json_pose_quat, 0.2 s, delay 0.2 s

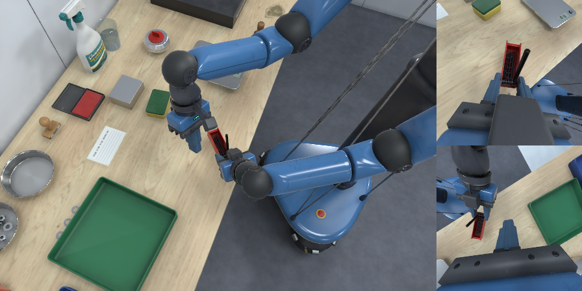R 652 -50 227, 2 34 -94, 91 38 15, 0. L 557 -51 82, 0 -69 -73, -100 3 -2, 36. Camera 776 295 973, -21 -39 -90, -91 41 4
{"right": {"position": [0.652, -0.050, 0.227], "rotation": [0.086, -0.536, -0.826, -0.149], "gripper": 0.000}, "left": {"position": [0.557, -0.051, 0.082], "rotation": [0.258, 0.645, -0.668, 0.266], "gripper": 0.036}}

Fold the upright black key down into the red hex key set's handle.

{"right": {"position": [0.652, -0.024, 0.231], "rotation": [0.104, -0.563, -0.806, -0.148]}, "left": {"position": [0.635, -0.016, 0.118], "rotation": [0.204, 0.712, -0.587, 0.328], "gripper": 0.000}}
